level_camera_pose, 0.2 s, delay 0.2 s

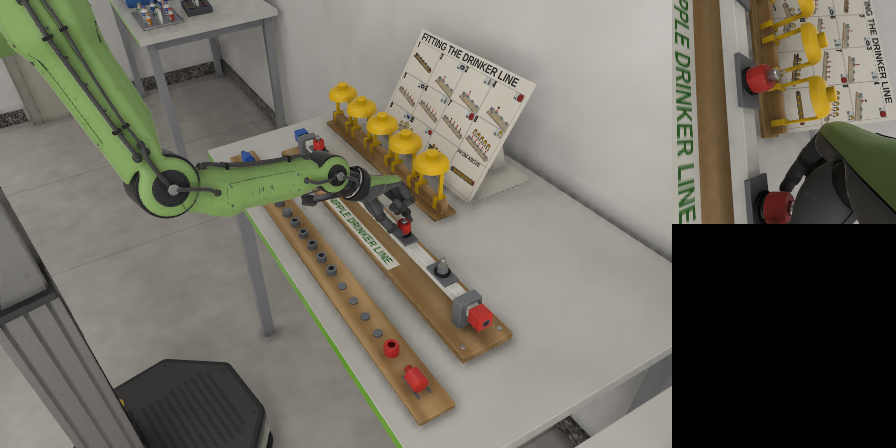R 88 686 828, 53 80 -28, 46 0 89, 19, tips 15 23 125, 15 71 125, 6 43 74, -10 40 66. Base. Camera 786, -4 63 77, 100 7 0
R522671457553580472546500589019t500500500i500500500m500500500r500500500 B500500500

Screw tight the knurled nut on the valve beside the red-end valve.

R522671457552581472547500588000t500506499i500493499
